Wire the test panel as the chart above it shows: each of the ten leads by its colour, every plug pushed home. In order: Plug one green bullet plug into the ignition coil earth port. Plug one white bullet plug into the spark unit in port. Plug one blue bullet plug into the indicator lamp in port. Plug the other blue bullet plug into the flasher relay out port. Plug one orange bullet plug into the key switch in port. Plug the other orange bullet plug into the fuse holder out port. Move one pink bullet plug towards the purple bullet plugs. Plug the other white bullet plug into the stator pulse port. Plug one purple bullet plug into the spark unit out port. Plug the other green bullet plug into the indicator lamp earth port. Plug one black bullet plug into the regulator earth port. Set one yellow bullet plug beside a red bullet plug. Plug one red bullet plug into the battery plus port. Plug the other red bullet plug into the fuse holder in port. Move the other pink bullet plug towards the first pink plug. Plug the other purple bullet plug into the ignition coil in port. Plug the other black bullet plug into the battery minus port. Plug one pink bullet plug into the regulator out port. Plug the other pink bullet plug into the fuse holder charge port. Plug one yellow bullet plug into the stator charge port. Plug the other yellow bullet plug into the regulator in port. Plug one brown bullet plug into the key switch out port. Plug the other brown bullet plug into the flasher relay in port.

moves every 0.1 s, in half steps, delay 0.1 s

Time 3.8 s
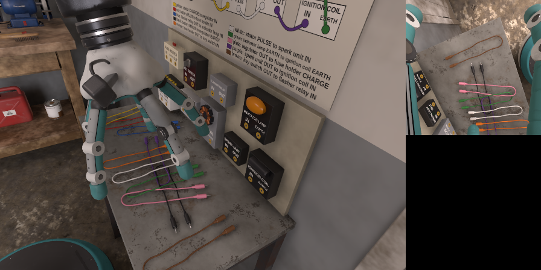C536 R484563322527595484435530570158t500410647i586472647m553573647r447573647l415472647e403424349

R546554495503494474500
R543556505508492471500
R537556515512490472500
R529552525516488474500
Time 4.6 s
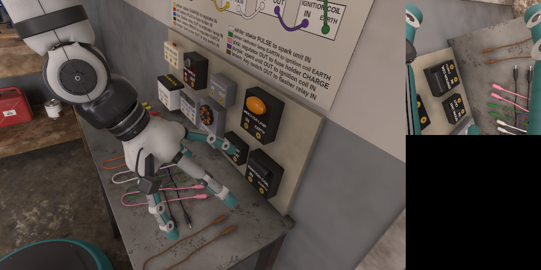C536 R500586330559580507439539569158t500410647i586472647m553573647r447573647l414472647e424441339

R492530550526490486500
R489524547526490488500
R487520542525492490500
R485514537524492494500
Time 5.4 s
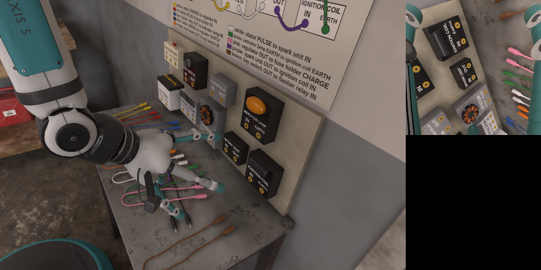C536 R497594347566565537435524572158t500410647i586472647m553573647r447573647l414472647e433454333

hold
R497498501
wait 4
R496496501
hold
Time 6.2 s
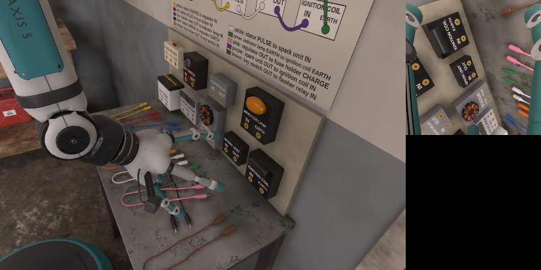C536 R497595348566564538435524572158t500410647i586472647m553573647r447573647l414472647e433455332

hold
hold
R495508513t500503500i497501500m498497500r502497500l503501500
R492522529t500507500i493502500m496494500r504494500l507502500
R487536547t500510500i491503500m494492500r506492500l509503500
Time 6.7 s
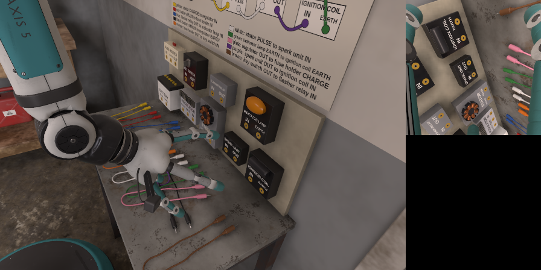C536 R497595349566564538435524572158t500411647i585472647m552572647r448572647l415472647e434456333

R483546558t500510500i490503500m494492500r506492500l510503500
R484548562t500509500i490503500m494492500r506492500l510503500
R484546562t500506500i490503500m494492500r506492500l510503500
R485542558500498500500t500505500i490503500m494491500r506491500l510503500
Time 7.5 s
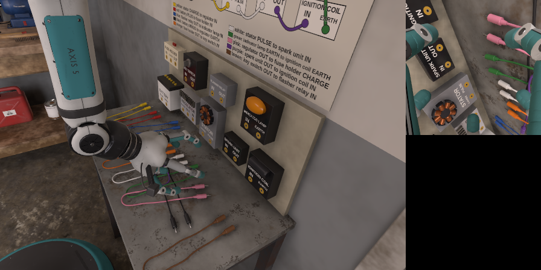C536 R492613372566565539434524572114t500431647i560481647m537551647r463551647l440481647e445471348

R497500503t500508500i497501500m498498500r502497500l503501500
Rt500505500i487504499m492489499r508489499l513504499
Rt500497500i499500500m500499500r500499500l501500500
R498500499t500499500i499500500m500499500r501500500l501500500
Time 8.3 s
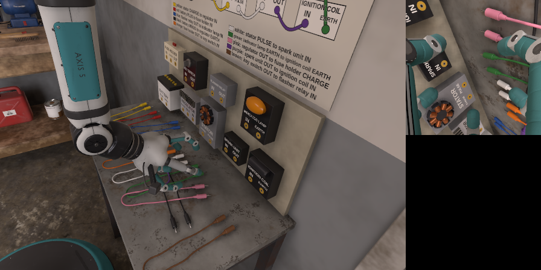C536 R493615374566564539434524572094t500443647i551483647m532543647r469543647l449483647e446473350

R518522526t500511500i489504500m493491500r507491500l511504500
R518522526501502498500t500511500i489504500m493491500r507491500l511504500
R519522524501504498500t500511500i488504500m493491500r507490500l512504500
R517522523t500511500i489504500m493490500r507490500l511504500
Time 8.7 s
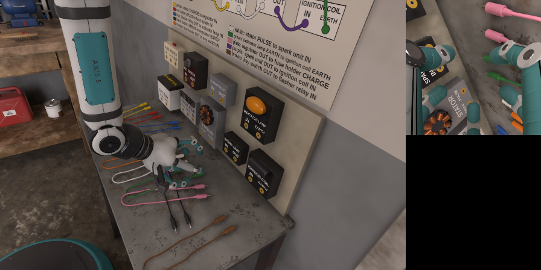C536 R497621380567564538436524573067t500456647i538488647m523533647r477533647l462488647e448479356

R515520523500502500500t500511500i494502500m497495500r503495500l506502500
R514518520500502500500t500506500i495501500m497496500r503496500l505501500
R510512514t500505498i493502497m496494497r504494497l507502497
R505508508500502500500t500511495i484505493m490486493r510486493l516505493
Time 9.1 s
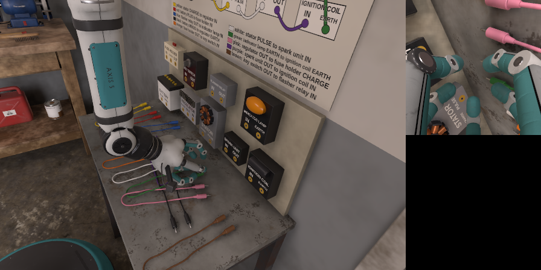C536 R501626385568564537437523574045t500469647i529491647m518525647r482524647l471491647e450484361

R501502503t500502500i500500501m500499500r500500501l500500501
Ri505499502m503504502r497504502l495499502
hold
Rr498503501
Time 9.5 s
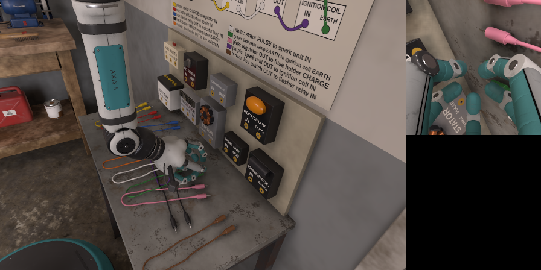C536 R502627386568564536438523575034t500474646i523492646m514519645r486520646l477492646e450485363

hold
hold
R502502501
R503508503500498500500
R503510503
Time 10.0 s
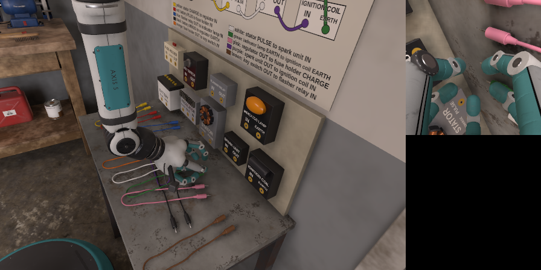C536 R503627386568564536438523575040t500472647i527492646m517522646r484523647l473492646e450486363

R503510503500498500500
R501508503
R501506503500498500500
hold
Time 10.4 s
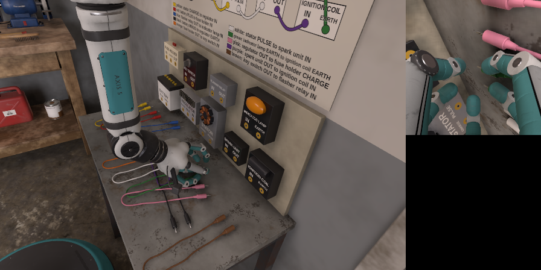C536 R504630387567564537437523574040t500472647i527492646m517522646r484523647l473492646e450488363

R498500499
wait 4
R498500499
R498502499
R498502499
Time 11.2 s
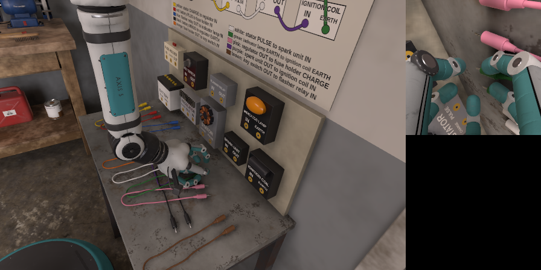C536 R504631387567564537436523574040t500472647i527492646m517522646r484523647l473492646e450489363

R499502497
R499502497
R498502499499500497500
R498502499
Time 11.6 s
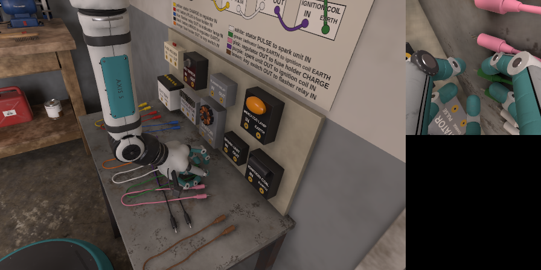C536 R504632387567564537436523574040t500472647i527492646m517522646r484523647l473492646e451490363

R498498499500500500500i501499501
hold
hold
hold
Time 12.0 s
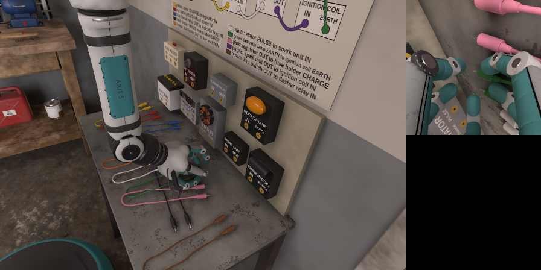C536 R504632387567564537437524574040t500472647i526491647m516522646r484523647l473492646e451490363

hold
hold
R498500499t500501500i499500500r500499500
R498502499t500505500i496502500m498498501r503497500l503501501
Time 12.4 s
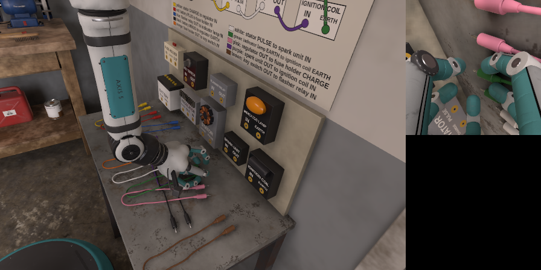C536 R504632387567564537437524574040t500472647i526491647m516522646r484523647l473492646e451490363

Rt500505500i495502500m498497501r503496500l504501501
Rt500505500i495502500m498496500r503496500l505501500
Rt500505500i495502500m498495500r503496500l506502500
Rt500505500i495502500m497495500r503496500l506502500
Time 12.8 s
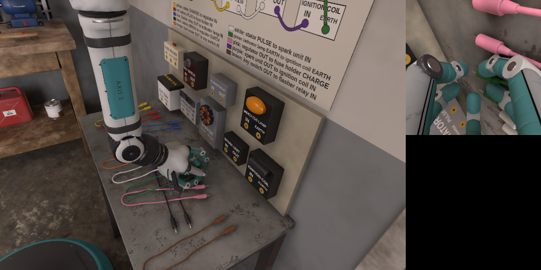C536 R504632387567564537437524574030t500478647i521493647m514519647r487519647l477493647e451491363

R498498499t500505500i495502500m497496500r503495500l506502500
Rt500505500i494502500m497495500r503495500l506502500
Rt500505500i494502500m497495500r503495500l506502500
Rt500505499i494502499m497495499r504495499l506502499
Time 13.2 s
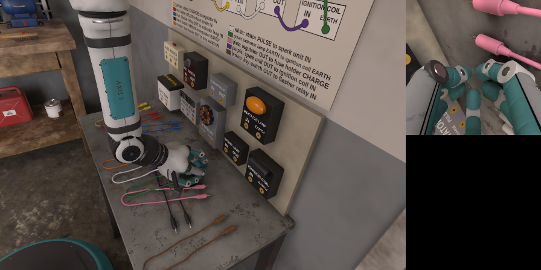C536 R504632387567564537437524574018t500484647i516495647m510515647r490514647l484495647e451491363

Rt500506499i496502499m497494499r504495499l507502499
Rt500505500i499501499m500499499r504495500l506502499
Rt500504500m501499499r503496500l506502499
Rt500505500r504494501l508502502
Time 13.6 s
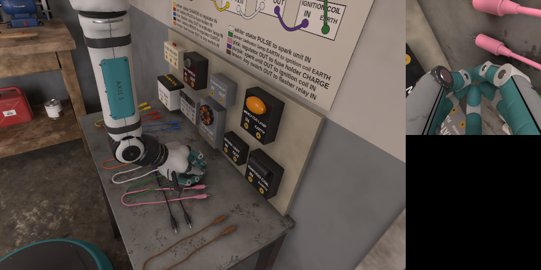C536 R504632387567564537437524574009t500489647i513494648m508514648r494509648l489497648e451491363

Rt500506499r504493501l508502501
Rt500505497i494503497m497494497r503494495l507502494
Rt500508494i488505494m493489494r506489490l513504488
Rt500511491i483506489m490484489r508485485l518505483
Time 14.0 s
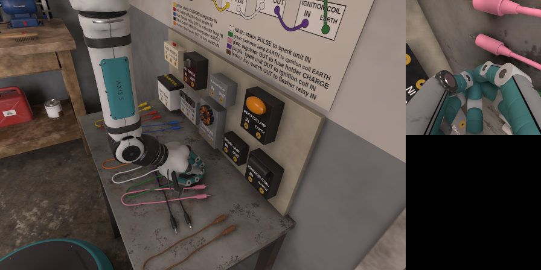C536 R504632387567564537437524574005t500491647i513495647m509514647r498507648l490498651e451491363

Rt500512492i482507488m489482488r508486487l521506484
Rr506487490l520505486
hold
hold
R498486499
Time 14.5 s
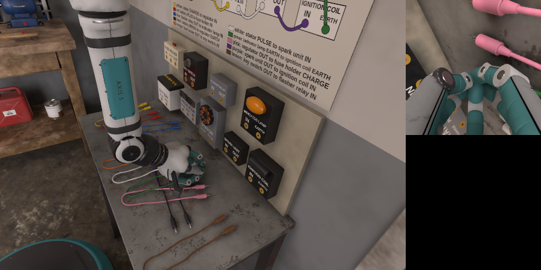C536 R504632387567564537437524574002t500493645i511495646m507514647r501504644l491499647e451491363

R498472499t500507495i488506491m492486490r502492493l515503489
R495458496t500494499i501502497m500496496r494504500l500498496
R488450493t500483501i513498500m507506499r485515502l487494499
R484446492t500481502i515497501m509508500r484518504l484493500
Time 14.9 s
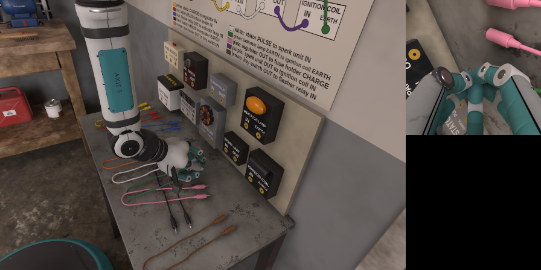C536 R504627386567564537437524574004t500491645i511495645m507514646r500504643l490498646e450486362

R482446491i513497502m508508501
R484450492m504505501
R484458492i502499501
R488468493
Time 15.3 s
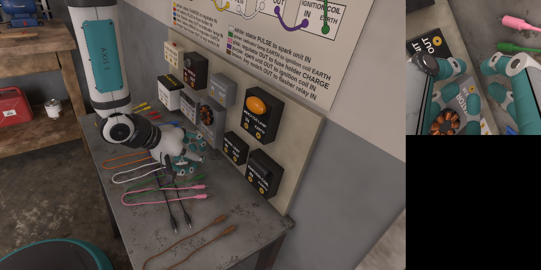C536 R500616384567564537437524574038t500473647i526492646m516522646r485521646l475492646e447474361

R491478495
R496488499
hold
hold
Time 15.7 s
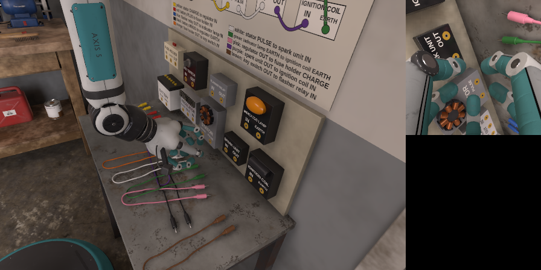C536 R499611384567564537437524574039t500473647i526492647m516522646r484522647l474491647e445469360

hold
hold
R499500497501504503500
R502504494502508507500
R507510492504512512500
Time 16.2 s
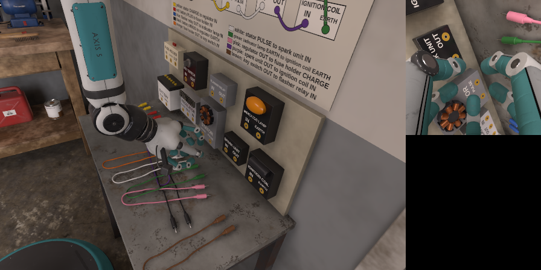C536 R499611383567565536438522575039t500473647i526492647m516522646r484522647l474491647e445469360

R510512489507520517500
R511516487507526522500
R512516485508532524500
R512518483509538529500
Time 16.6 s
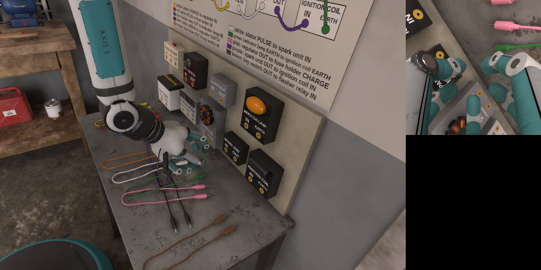C536 R501615381562573529449510585039t500472647i526492647m516522646r484522647l474491647e445469361

R512516483510544531500
R512514485512548532500
R507510488514552533500
R503508491513556534500
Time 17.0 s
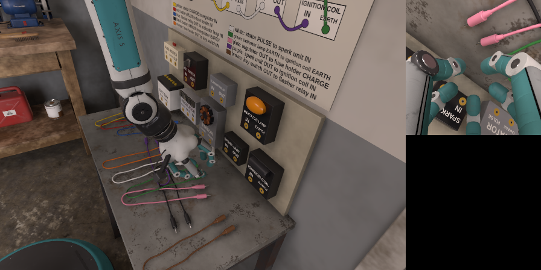C536 R504620377551584516480493598039t500472647i526492647m516522647r484522647l474491647e445469364

R502504494511560534500
R498498499510560531500
R494494504510560531500
R491490507509560529500
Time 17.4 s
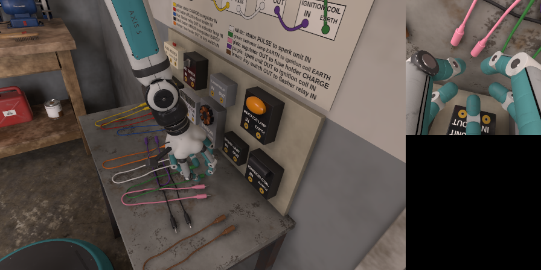C536 R504621376534594505528485595039t500472647i526492647m516522647r484522647l474491647e444468368

R487488512508558526500
R486486514506554525500
R486482516506548524500
R485482518505542521500
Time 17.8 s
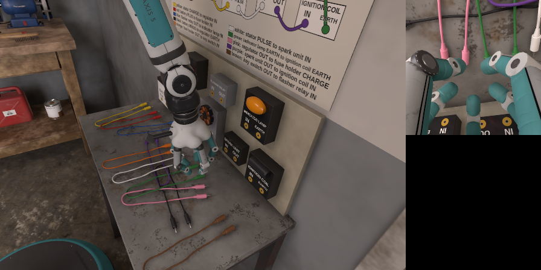C536 R501618379515599500567490573039t500472647i526492647m516522647r484522647l474491647e443467371

R485482518502536518500
R488484515501530515500
R491488512502522511500
R493492508502514507500
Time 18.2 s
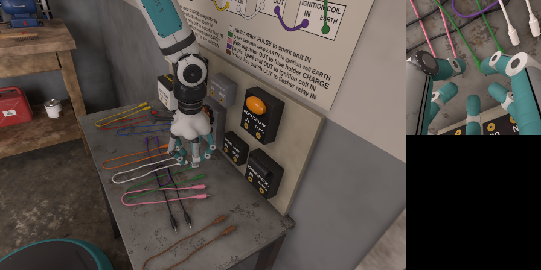C536 R498615382503600500585498553039t500472647i526492647m516522647r484522647l474491647e443466373

R495494502501508504500
hold
hold
hold
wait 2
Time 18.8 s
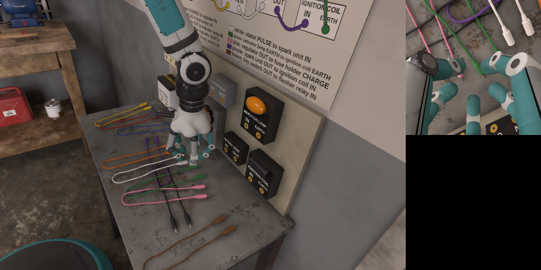C536 R497614383500600500588500548039t500472647i526492647m516522647r484522647l474491647e443466373

hold
R498496499e496502501
Re494504500
hold
Re496504501
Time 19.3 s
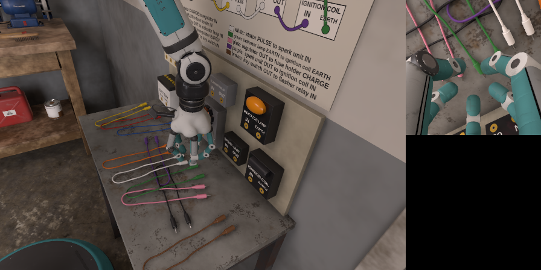C536 R497614383500600500588500548039t500472647i526492647m516522647r484522647l474491647e442467373

Re494506500
Re492506499
Re492506499
Re492508499
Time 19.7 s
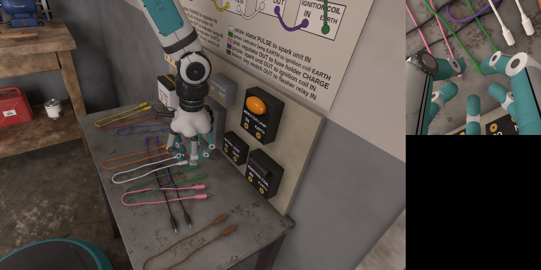C536 R497614383500600500588500548039t500472647i526492647m516522647r484522647l474491647e440467373

Re490508498
Re490508498
Re487510500
Re487510500
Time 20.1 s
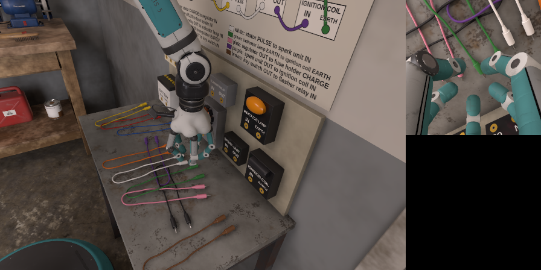C536 R497614383500600500588500548039t500472647i526492647m516522647r484522647l474491647e438469372

Re485512499
R500496500e485512499
Re484514498
Re484514498
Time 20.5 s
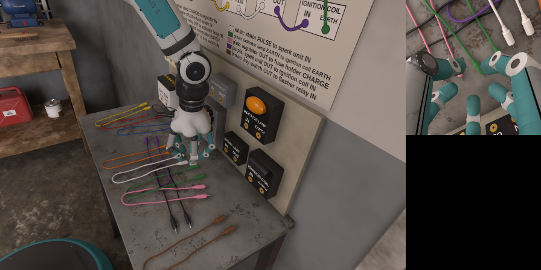C536 R497614383500600500588500548039t500472647i526492647m516522647r484522647l474491647e435471372

Re484516498
Re482516498
Re482518498
Re482518498
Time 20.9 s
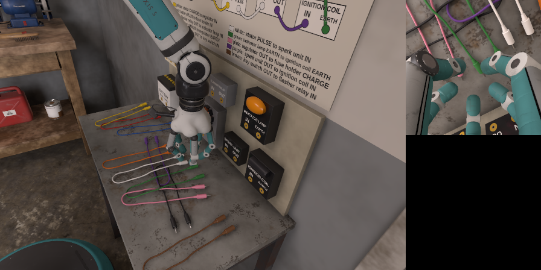C536 R497614383500600500588500548039t500472647i526492647m516522647r484522647l474491647e431475371

Re482518498
Re482518498
Re482520498
Re480520497
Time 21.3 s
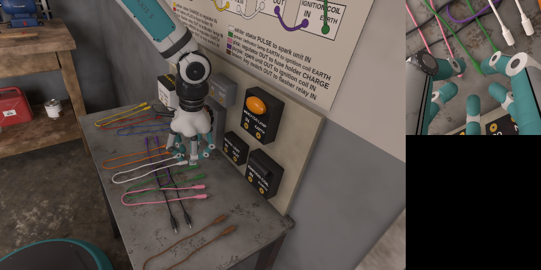C536 R497614383500600500588500548039t500472647i526492647m516522647r484522647l474491647e427478370

Re480522497
Re480522497
Re482524498
Re482524498
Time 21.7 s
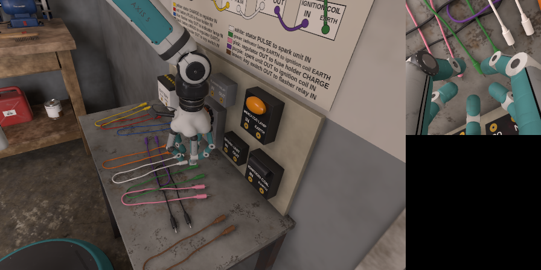C536 R497614383500600500588500548039t500472647i526492647m516522647r484522647l474491647e423483369

Re482524498
Re482524498
Re482524498
Re482526498
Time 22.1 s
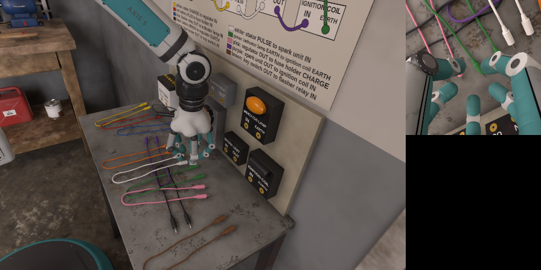C536 R497614383500600500588500548039t500472647i526492647m516522647r484522647l474491647e419488369

Re482528498
Re482528498
Re482528498
Re482528498
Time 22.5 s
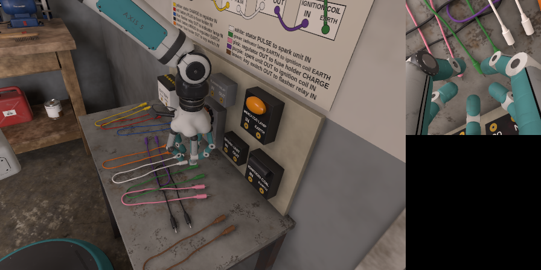C536 R497614383500600500588500548039t500472647i526492647m516522647r484522647l474491647e414494368

Re484530498
Re484530498
Re484530498
Re484530498
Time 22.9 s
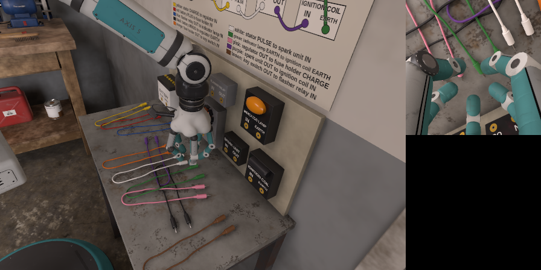C536 R497614383500600500588500548039t500472647i526492647m516522647r484522647l474491647e411500367

Re486532497
Re486532497
R498500499e486532497
Re486532497
